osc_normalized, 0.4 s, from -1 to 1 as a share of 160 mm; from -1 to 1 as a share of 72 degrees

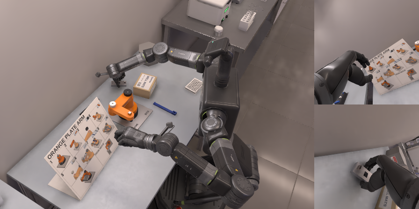R 593 -341 18, -20 -4 -98, 22 -98 0, 41, tips 15 18 124, 24 74 125, 7 74 125, -10 40 66, -21 39 60. L 400 370 372, 51 -14 -85, -82 22 -53, 30, tips 15 -24 124, 24 -69 126, 6 -69 125, -10 -40 66, -22 -40 59. Base. Camera 222 1128 1423, 5 -69 -73, -99 -14 7

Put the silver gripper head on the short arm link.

[0.000, 0.000, 0.000, 0.000, 0.000, 0.000, 0.29, 0.000, -0.005, 0.000, -0.006, -0.006, 0.001, 0.000, -0.043, 0.000, 0.000, 0.000, 0.000, 0.000, 0.000, 0.000, 0.000, 0.000, 0.000, 0.000, 0.000, 0.000, 0.38, 0.000, 0.000, 0.000, 0.000, 0.000, 0.000, 0.000, 0.000, 0.000, 0.000, 0.000, 0.000, 0.000, 0.000, 0.000, 0.000, 0.000, 0.000]
